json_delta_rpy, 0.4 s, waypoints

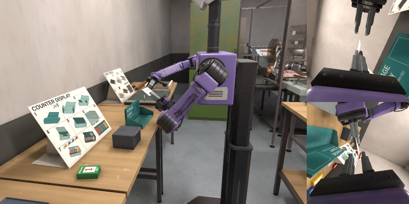R 429 -189 1098, 5 98 -17, -55 17 82, 24. L 406 -112 1067, 77 -26 58, 55 -18 -82, 0. Base. Camera 178 1159 1374, 16 -95 -27, -99 -16 -3

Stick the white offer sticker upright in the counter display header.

{"right": {"position": {"x": 0.3, "y": 27.8, "z": -3.5}, "grip": 0.13}, "left": {"position": {"x": 0.2, "y": 0.2, "z": 0.0}}, "base": {"forward": -0.1, "left": 0.0, "turn_left": 0.0}}
